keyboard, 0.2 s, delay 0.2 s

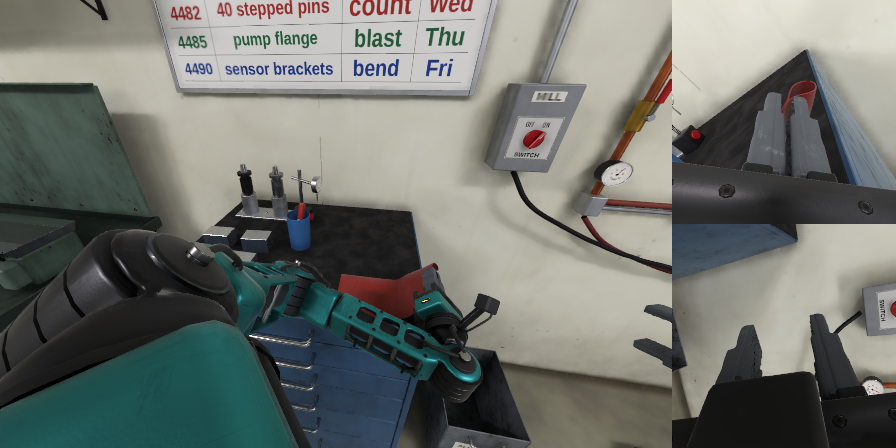R 431 294 214, -24 31 92, 6 -94 34, 42. L 209 380 411, 16 0 99, 67 74 -11, 7. Camera 467, 0 51 86, 100 0 0

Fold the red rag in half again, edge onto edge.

L> a12 r11 w2 k2 l7 x3
